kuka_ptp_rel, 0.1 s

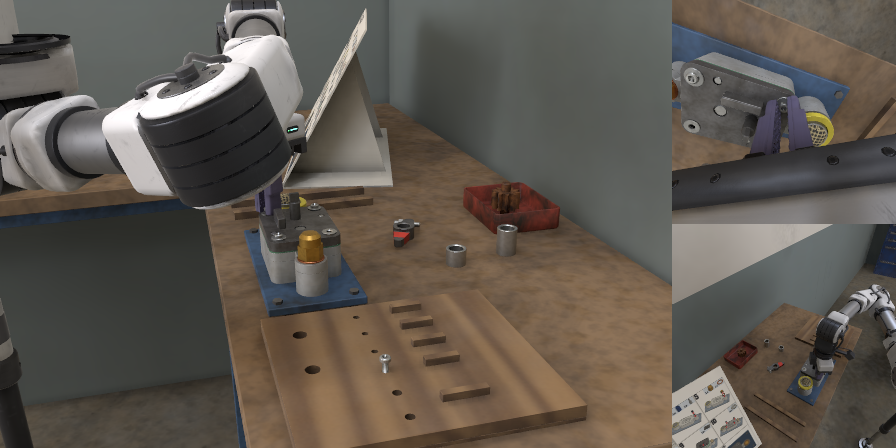R joints 63 97 -71 143 -71 95 -129, 511 50 78, 0 0 -100, -53 85 0, 10. Torso joints 480. Base. Camera 400 -822 383, 21 91 -36, 97 -24 -3

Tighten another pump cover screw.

PTP_REL {A1 0.68, A2 2.07, A3 -0.78, A4 0.09, A5 0.48, A6 -2.15, A7 10.74}
GRIP(0.0)
SET_torso({t1 1.1})
